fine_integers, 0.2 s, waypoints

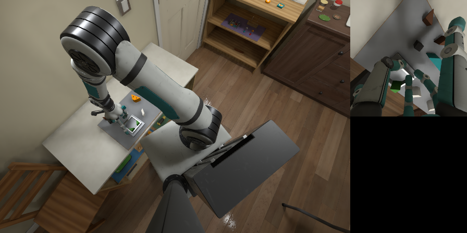R 433 272 79, -3 1 -100, 28 -96 -1, 27, tips 0 -22 146, 110 -35 132, 13 17 147, -12 18 146, -113 -37 129. Camera -11 158 895, 30 -20 -93, -55 -83 0
43301,27219,7888,-31009,-4397,431,2698,0,-2152,14631,10982,-3523,13207,1273,1731,14661,-1236,1755,14613,-11274,-3664,12907

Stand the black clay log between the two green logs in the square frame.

46507,30331,7955,-30230,-8565,178,2679,0,-2162,14632,11300,-3624,12873,1339,1783,14668,-1205,1713,14618,-11207,-3619,12963
